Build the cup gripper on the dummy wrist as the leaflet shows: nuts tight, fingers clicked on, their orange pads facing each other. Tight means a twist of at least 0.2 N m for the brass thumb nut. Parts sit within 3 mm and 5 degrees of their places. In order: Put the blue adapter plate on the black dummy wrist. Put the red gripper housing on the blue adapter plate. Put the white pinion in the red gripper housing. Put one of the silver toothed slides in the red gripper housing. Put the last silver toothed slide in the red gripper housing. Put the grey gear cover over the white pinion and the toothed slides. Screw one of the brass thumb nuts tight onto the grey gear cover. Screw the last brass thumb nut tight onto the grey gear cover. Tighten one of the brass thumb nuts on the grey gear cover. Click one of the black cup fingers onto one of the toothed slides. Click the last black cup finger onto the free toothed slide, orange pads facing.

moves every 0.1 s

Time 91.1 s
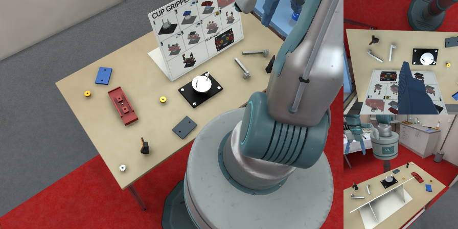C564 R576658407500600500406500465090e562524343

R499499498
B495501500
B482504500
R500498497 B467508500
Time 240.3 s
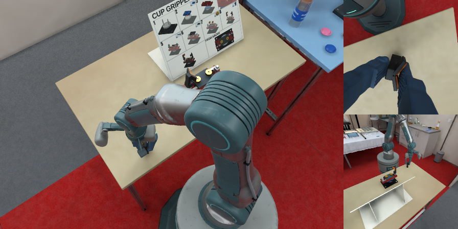C564 R473735331501600500400501500023e523597296

hold
hold
R504493503
R509486508500499501500
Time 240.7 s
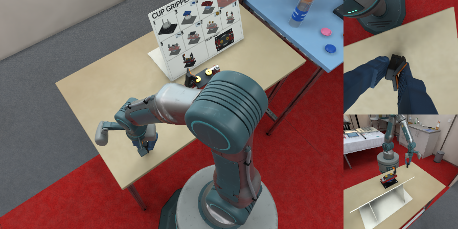C564 R474734331501600500400501500023e524597296

R516475517500497501500
R523466524500496500500
R529459533501495499500
R535456538501494499500
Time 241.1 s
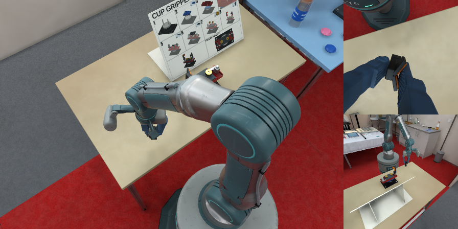C564 R483720342499600500400499494023e534595292

R538453541500492499500
R540452542500491499500
R540452542501490499500
R540453541501488498500
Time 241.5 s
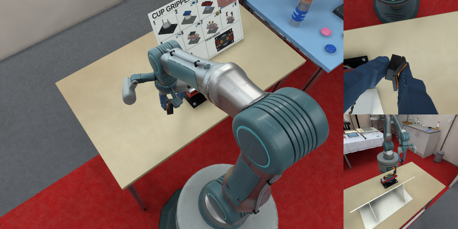C564 R498701359498600500402498481023e542594286

R540454542501487498500
R540457543500487498500
R542464543500487499500
R542473542500487499500
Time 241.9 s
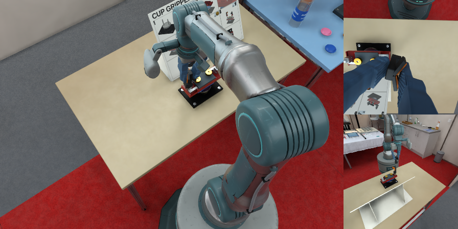C564 R514686376499600499407499463023e543594289

R542485542500489499500
R540496542501490498500
R538513542501491498500
R537527541501492499500
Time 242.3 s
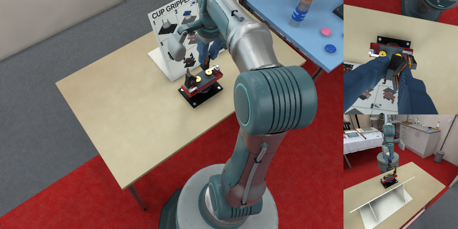C564 R528685390500600499412499452023e542596300

R534537536500493499500
R531540531501494499500
R525535523501495499500
R520527517501496499500
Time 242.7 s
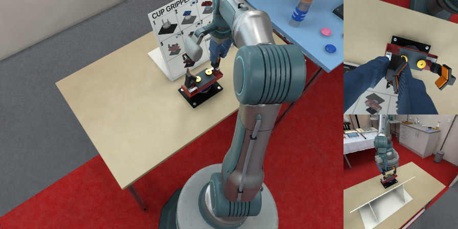C564 R541700403500600499417499445023e544600316

R514517511
R509510507
R504504503501499500500
hold
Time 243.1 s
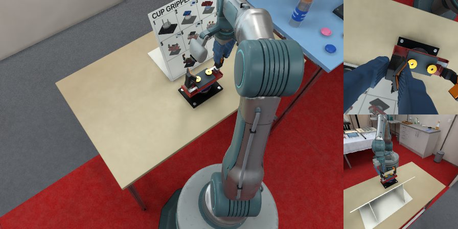C564 R545705407500600499418500442023e545602321

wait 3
R499499499
R498499499
hold
hold
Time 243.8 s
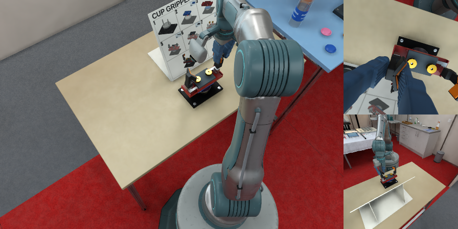C564 R545706407500600499418500442023e545602321

R499498498
hold
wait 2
R500499500
R499500500
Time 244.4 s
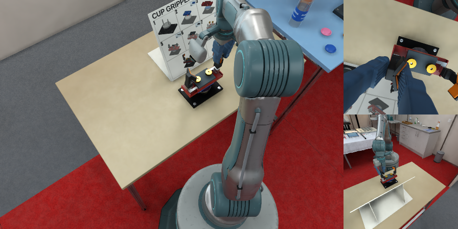C564 R544705407500600499418500442023e545602321

R499502499
R499504499
R500504498
R500505498
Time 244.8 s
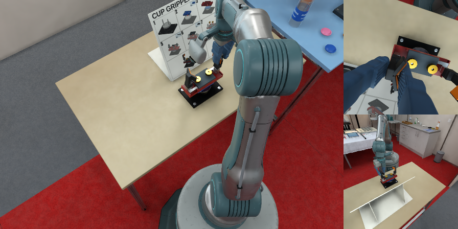C564 R544707407500600499418500442023e545602322

R501505498
R501505499
R501503500
R500503500
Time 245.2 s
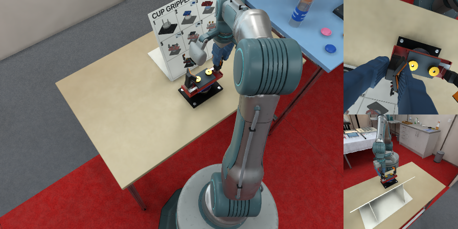C564 R545709407500600499418500443023e545602322

hold
R499501500
R499500500
R499498500
hold
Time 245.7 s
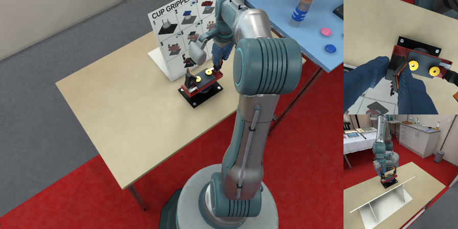C564 R545709408500600499418500442023e545603323

hold
R500497499
hold
hold
R499498499
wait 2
R499497498
R498495498
hold
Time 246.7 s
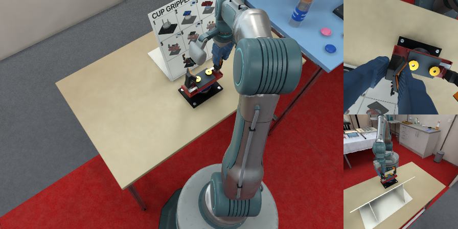C564 R545709408501600499418500442023e545602322

hold
hold
hold
hold
R500499498
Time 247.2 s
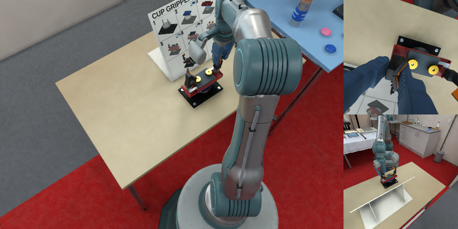C564 R544708408500600499418500443023e545602322

R500499498500501500500
R500497498
R500494499
R500491499
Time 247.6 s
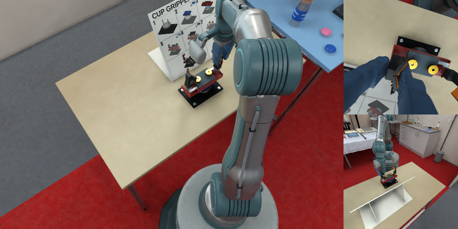C564 R544707407500600499418500443023e545602322

R500491498
R500493498
hold
hold
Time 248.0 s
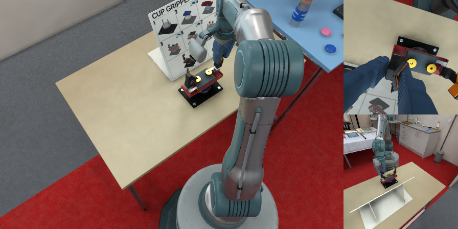C564 R545705407500600499418500443023e545602321

hold
R499499499
R499500500
R499501500
R500502500
R500503499
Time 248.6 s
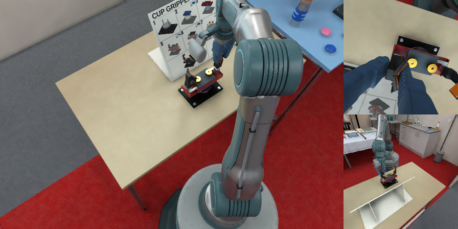C564 R544706408500600499418500443023e545602321

R500504499
R500504499
R500504499
R500504499
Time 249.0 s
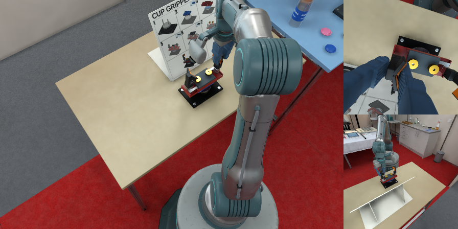C564 R545708408500600499418500443023e545602322

R500503498
R500503498
hold
R500500499
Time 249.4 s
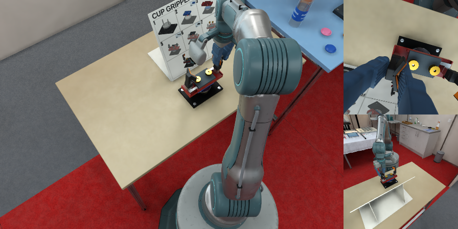C564 R545709408500600500418500443023e545602322

R500498499
R500497499
hold
R500497499
R499497499
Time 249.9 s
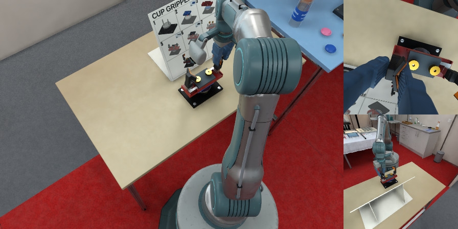C564 R545709408500600499418500443023e545603323

hold
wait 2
R499498499
R499499498500500500514
R499499498500500500511
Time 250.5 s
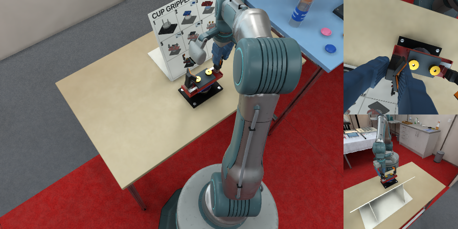C564 R545709408501600499418500443023e545603323

R499499498
hold
hold
R499499498
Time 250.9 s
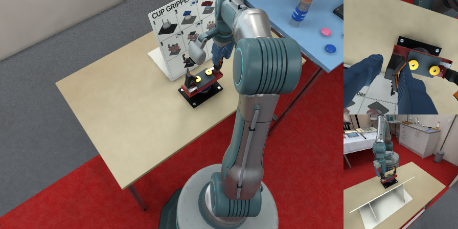C564 R544709408501600499418500443034e545603323

R498498498
R498496498
R498493498
R498489498
